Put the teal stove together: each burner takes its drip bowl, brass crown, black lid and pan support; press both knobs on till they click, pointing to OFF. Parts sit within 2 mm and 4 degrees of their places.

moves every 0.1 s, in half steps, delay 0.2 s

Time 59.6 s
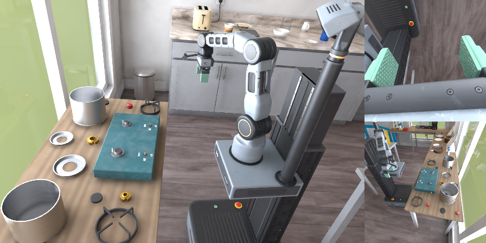C535 R535654570500600499489501599094e578588498

hold
R500496500
R500486500e500486500
R500472500e500470500
R500458500e500458500
R500450500e500456498
R500446500e500456498
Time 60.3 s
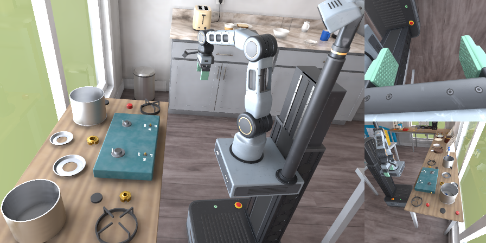C535 R535650570500600499489501599094e578585498

R500450500e500456500
R500456500e500456500
R500458500e500456500
R500458500e500456500
R500456500e500456500
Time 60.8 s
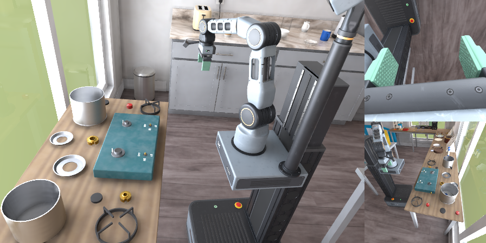C535 R535637570500600499489501599094e578573498

R500456500e500456500
R500456500e500456500
R500456500e500456500
R500458500e500456500
R500466500e500456502
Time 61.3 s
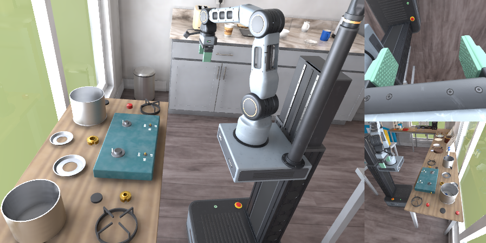C535 R535625570500600499489501599094e578562498

R500480500e498466502
hold
hold
hold
hold
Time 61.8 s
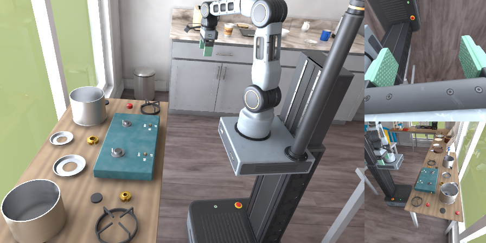C535 R535620570500600499489501599094e578553498

hold
B501500498
B503500491
B507500480
B511500467
B515499455
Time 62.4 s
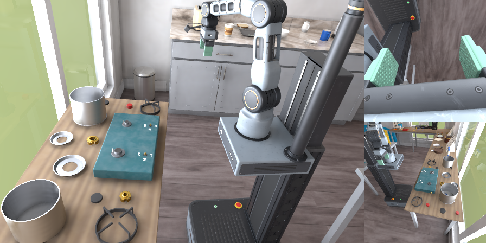C535 R535619571500600499490501600094e577553498

R500500502 B519499445
B523499437
B525498430
R500498500 B527498423
B528498420
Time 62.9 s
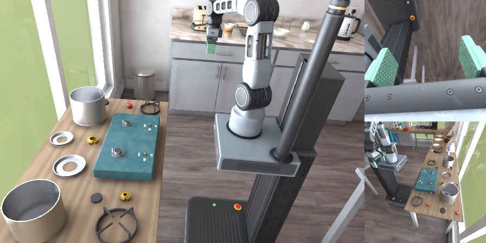C535 R543619581500600499509501600094e571553502

B529498420
B529498419
B528498420
B527498425
B525498431
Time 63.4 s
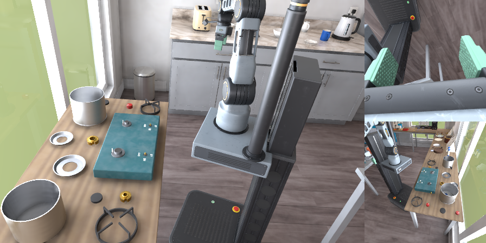C535 R558619594500600499537501593094e563553510

B522498439
B519499448
B515499458
R498500500 B511499469
B507499480
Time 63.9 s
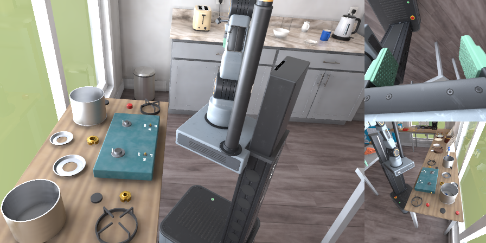C535 R573619601500600499557501582094e558553518

B505499492
R498500500 B510499499
B524500501
B540500502
B551500503
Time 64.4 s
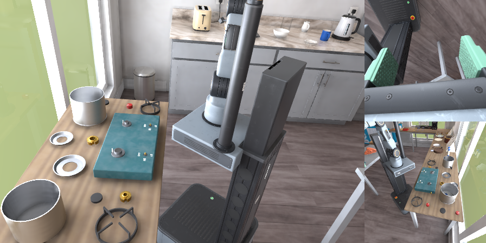C535 R574619603499600499561501579094e555553522

B555500502
B554500502
B546500502
B532500501
B515500501
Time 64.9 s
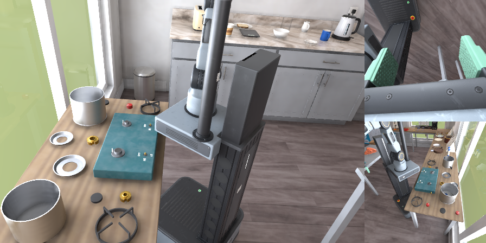C535 R553619620500600499561501579094e536553537

B504500506
B500500516
B499500530
B499500545
R500500500 B500500556
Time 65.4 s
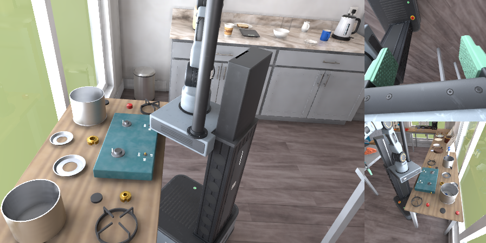C535 R544619624500600499558501581094e528553542

R498500500 B500500566
B500500573
B500500577
B500500579
R498500502 B500500578
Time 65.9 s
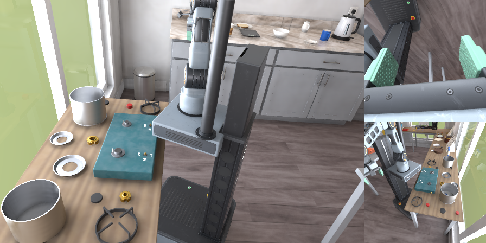C535 R520619622500600499539501592094e523553539

B500500574
R500500500 B500500567
B500500558
B500500546
B501500534
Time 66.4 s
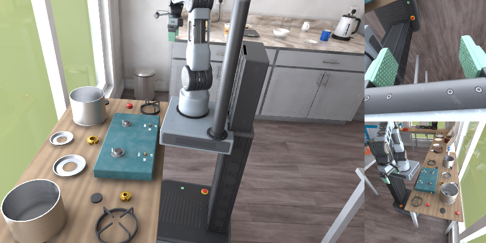C535 R493619614500600499513501599094e518553535

R502500500 B501500520
hold
hold
R502500500
hold
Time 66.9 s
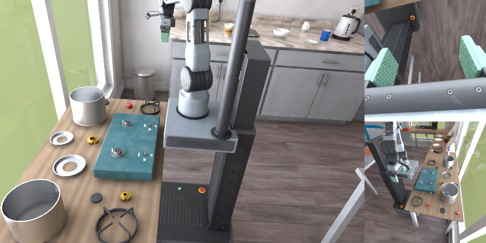C535 R484619610500600499504501600094e516553532

hold
R484510487502498500460
R467522471504496501460
R449538449506494499460
R439548437508492500500
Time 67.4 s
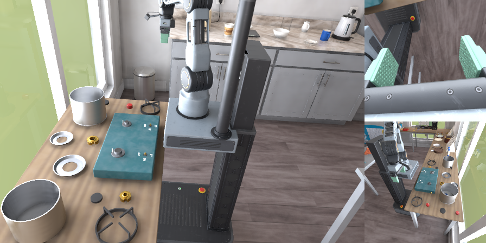C535 R483621609500600500504500600094e516553532

R431554427508490500460
R427554425510488500460
R423556426510486502460
R422554430512486502460
R424554430512486502464
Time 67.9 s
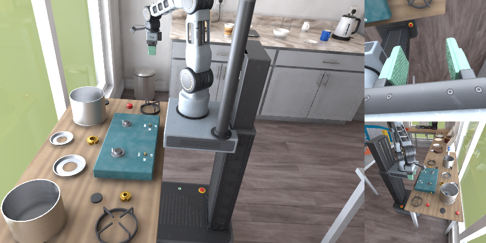C535 R466634591501600508495492600054e515552526

R426554429512486502500
R425552426512486502500
R422552428514486503500
R424552430513484505500
R426554429513484505500
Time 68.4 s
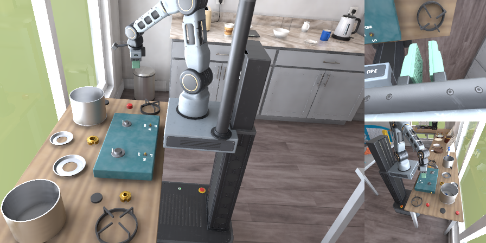C535 R447647573498598519483481597013e510553525

R428556429513484505500
R426556430513484505500
R426556429513484505500
R425554426513484507500
R423556424513484507500
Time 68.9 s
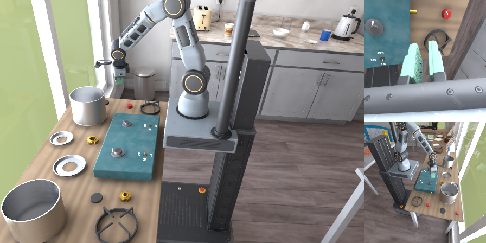C535 R428662554491595530471468590013e495556524

R423558426513484507500
R423556426513484507500
R425552426511484506500
R422550428511484506500
R420550429511486506500
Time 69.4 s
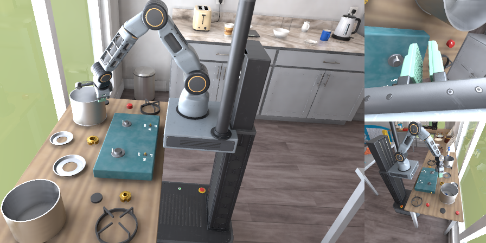C535 R409676535482590539461456581013e476566516

R422554430511488508500
R424558430509488508500
R426562430509488508500
R430566433509488506500
R434570440507490505500
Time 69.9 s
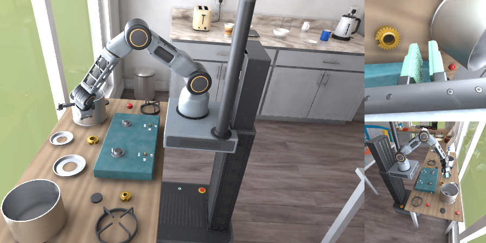C535 R389690516472585545454447572013e461582505

R441572448505492505500
R459564468
R477552483502498502500
R491530496
R496512499
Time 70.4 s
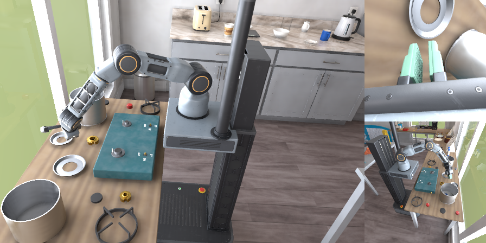C535 R376707503466582547452442566013e451604496

hold
hold
R494510497
R489522496
R482536500
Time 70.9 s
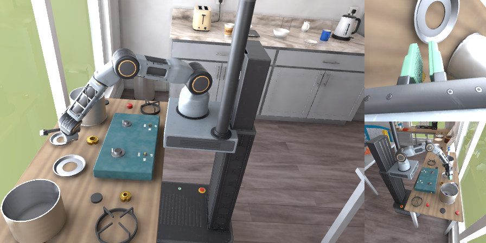C535 R375710502466581547452442566013e450609495

R478546508
R481544515
R486536518500498500495
R489526516
R492522511
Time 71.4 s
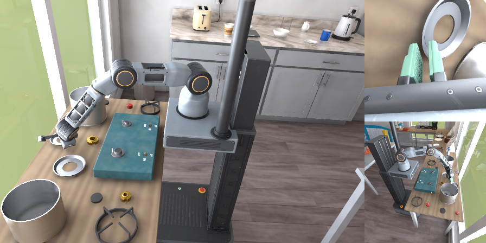C535 R370720504466582547452442566013e447619495

R495512505500500502504
hold
hold
R497506506
hold
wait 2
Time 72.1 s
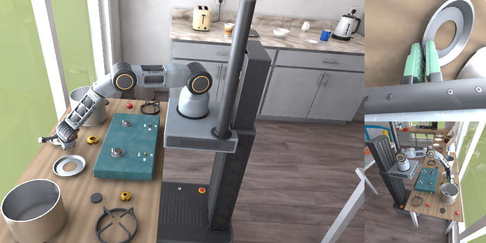C535 R369722505465581547451442565007e446624497

R499506504500500500493
hold
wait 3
R500506502
hold
R500506500
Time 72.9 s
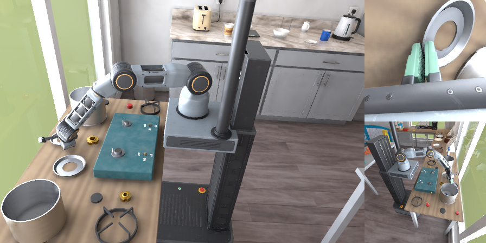C535 R369722506465581547451442565005e446624497

hold
R500496500
R502480500
R513456505500504500500
R538434512500508500500
R564428519500512500500
R587436523500518500500
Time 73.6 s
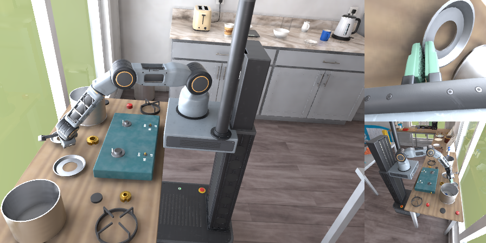C535 R370718506466581547452442566005e447619497

R601448528500524498500
R608458531500526498500
R610466532502528498500
R612468532502530498500
R612468530500532498500
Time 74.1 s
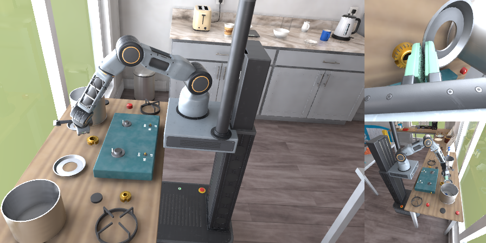C535 R392703512473582551463442573005e454595499

R612468532500534500500
R610472532500532500500
R610472530500530498500
R608472529500528498500
R604472529502526498500
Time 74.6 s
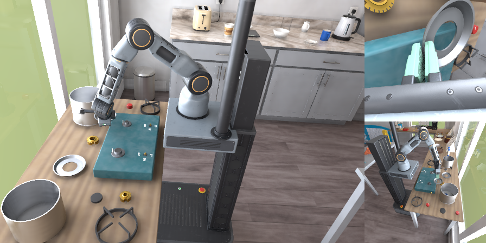C535 R420695520488582557484442580005e464579501

R591476526502520498500
R568482519500514498500
R542488512500508500500
hold
hold
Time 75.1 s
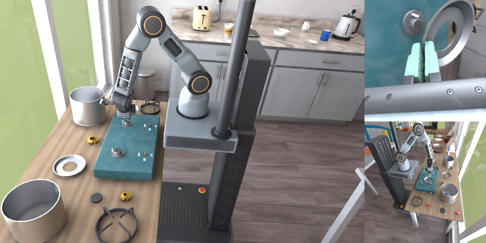C535 R444689527500581558499442581005e474569504

R500500500
hold
R496502497
R488508489
R479520482
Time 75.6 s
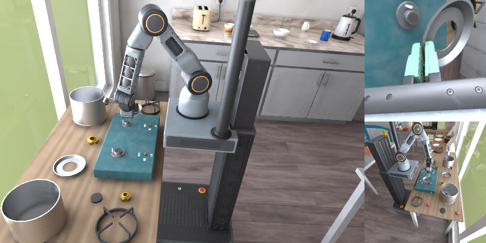C535 R447688528500581558501442581005e475568505

R474536479
R475550481
R486560487
R495558493
R499548496
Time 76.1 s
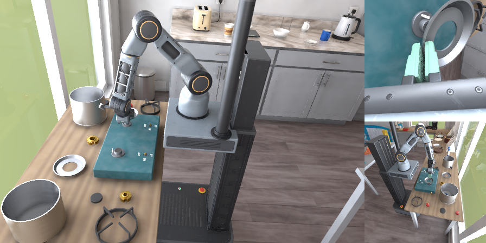C535 R442695524501581558501442581005e468575501

R498534498
R498524500
R500516502
R502508500
hold
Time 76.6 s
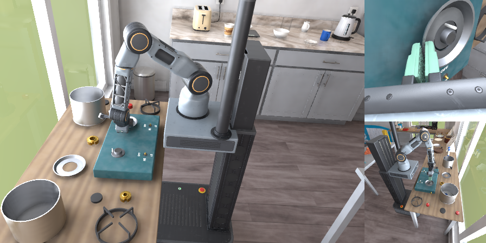C535 R441707523500581558501442581005e461584498

hold
R500502500498500500514
R500502500498500500506
hold
hold
hold
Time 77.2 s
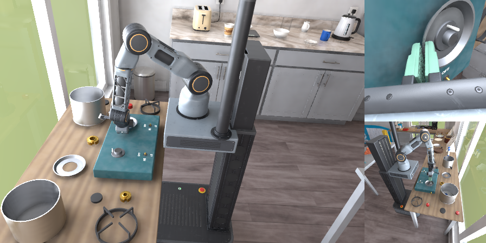C535 R441707523500581558500442581007e460585498

hold
hold
hold
R501504496
hold
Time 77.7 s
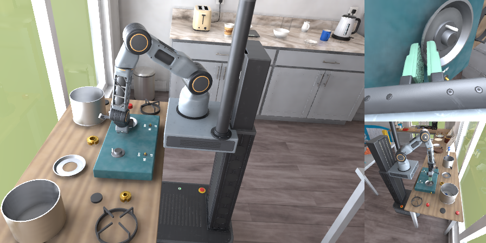C535 R441707523500581558500442581009e460585499

hold
R497484485
R485468471492500500505
R453470458472498499500
R422488452451496499500
R410504452441496499500
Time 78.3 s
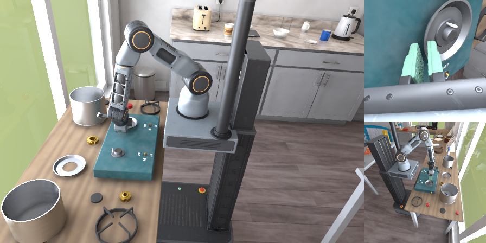C535 R439703519500583555500445583011e463582498

R415510453439496500500
R423512454441494501500
R429512458441494499500
R431514458441494499500
R423516456437494498500
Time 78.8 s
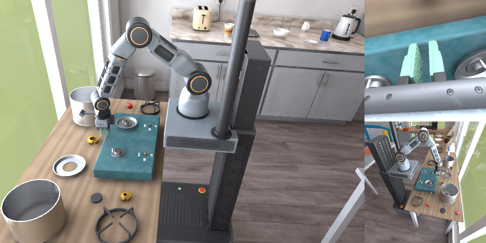C535 R418705506501600508496492600014e461581507

R415520453433494497500
R406524447431494497500
R413526446440494496500
R435530459456496497500
R460530474474498499500
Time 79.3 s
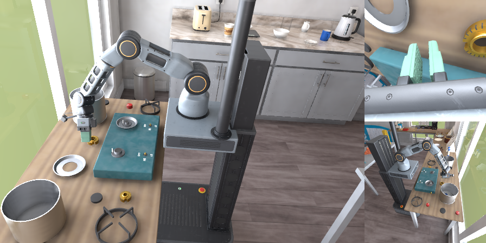C535 R397710494506589455492545589014e451597515

R482520488
R494508497496500501500
hold
hold
R490504498
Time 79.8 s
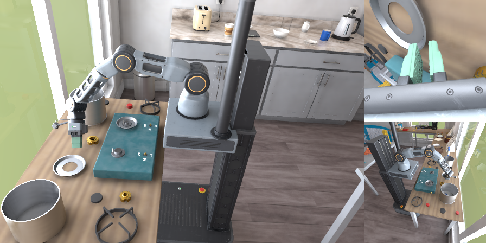C535 R390715489507580441491559580014e445613517

R481510492
R476520485
R480528480
R488530477
R498528479500500500495
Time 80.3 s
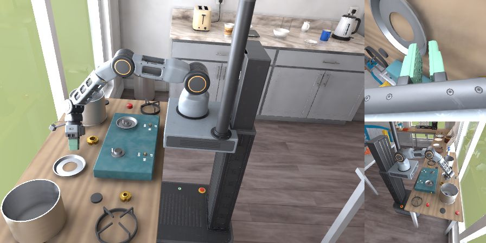C535 R386718487508580441491559580014e445617516

R501522484
R502516490
R501510494500502502504
hold
hold
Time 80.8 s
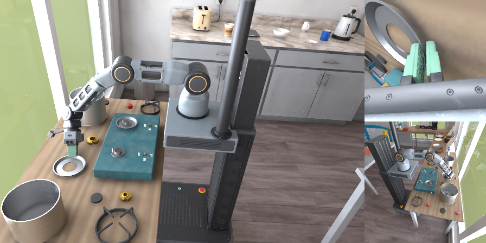C535 R386723483507580441491559580008e444624514

R501506496500500498492
hold
hold
hold
hold
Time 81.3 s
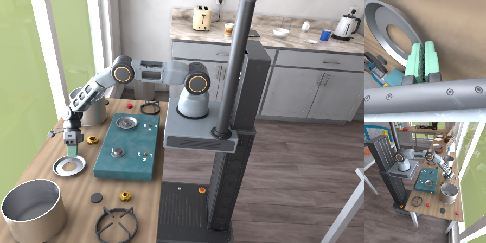C535 R386723482507580441491559580005e444624514

hold
R502488498
R504466499500498500500
R515434499500494500500
R531416500500486500500
R551418500500476500500
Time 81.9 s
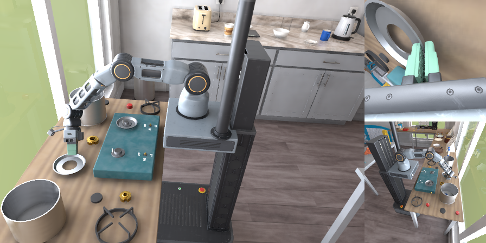C535 R386719482507581441490559580005e444620514

R567430501498468500500
R573446500498462498500
R570458497500460498500
R566468497500460498500
R562472498500460500500
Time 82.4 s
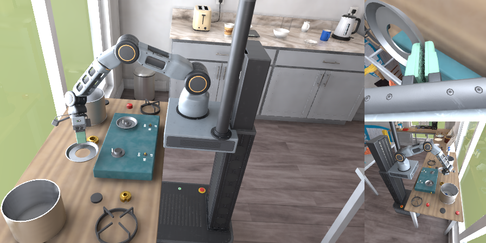C535 R401701482522580445471559575005e449600513

R559474499500460500500
R560476497500460500500
R560476497500460498500
R561476500498460498500
R563474500498462498500
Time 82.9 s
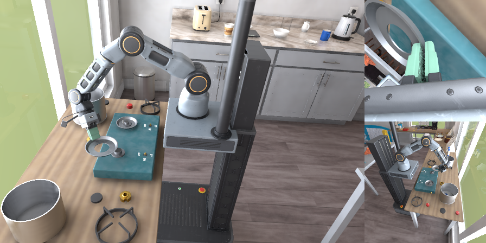C535 R417694482539581456447559561005e454591510

R565474499500466500500
R557476499500472500500
R545482499500480500500
R524490501500490498500
hold
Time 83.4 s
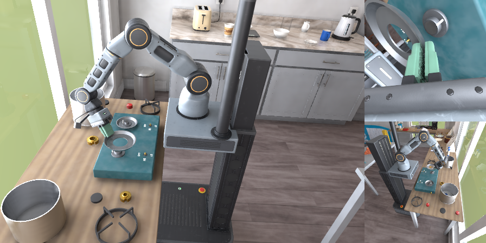C535 R432688482550581469431559542005e460582506

hold
hold
R489506506
R477514512
R468532516
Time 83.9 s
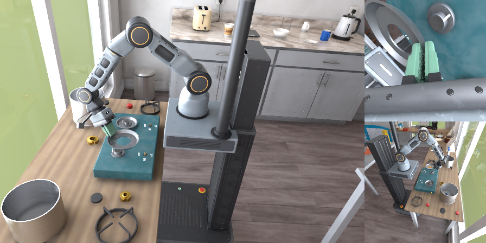C535 R434687482552580471431559541005e462580506

R468548516
R475562511
R484566507
R493558503
R498544500
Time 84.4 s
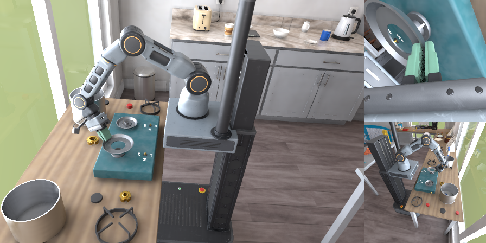C535 R427698485552580470431560541005e455590507

R500532500
R498524500
R500514500
R500504500
hold
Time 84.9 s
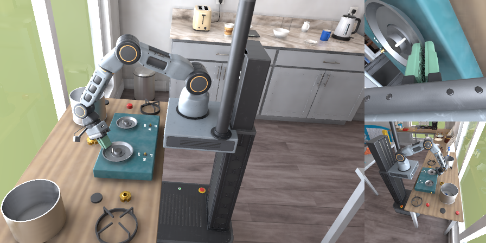C535 R426708485552580470431560540005e451598507

hold
R500504500500500500515
R500504500500500500506
hold
hold
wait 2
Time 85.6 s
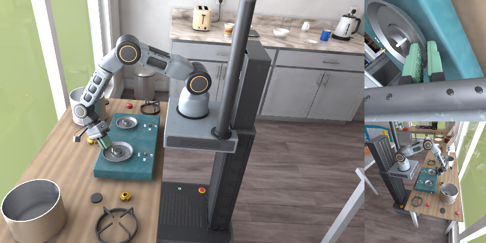C535 R427708485552580470431560540012e451599507

hold
hold
R490486508
R484466507502498502540
R500448482503492507540
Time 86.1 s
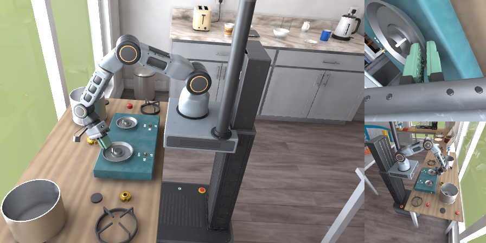C535 R427708485552580470431560540010e451599507

R524446450506484511540
R538462430507476516540
R541482426509472518540
R538496430508470520540
R535502434508470522500
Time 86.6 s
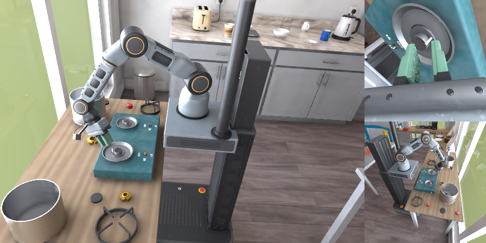C535 R430697476548586480421552533025e457588501

R535504436506470524500
R535506437504470523500
R533508437502470523500
R531508437502470523500
R531510435502470523500
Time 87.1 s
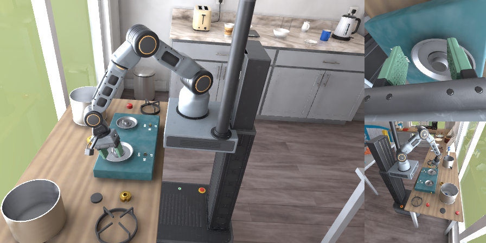C535 R439698459532595496406533512060e467582487

R535512434500470522500
R536516432498470522500
R535520427496470522500
R535532427496472522500
R534544431497476518500
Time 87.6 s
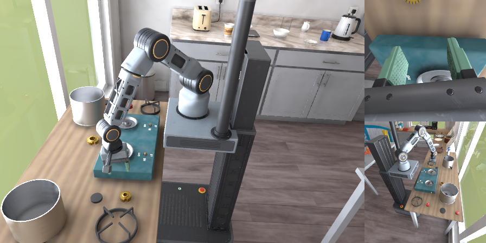C535 R448701441512599502402513485060e477581475

R526546450498484512500
R513540474497492506500
R504522491
R500508498
hold
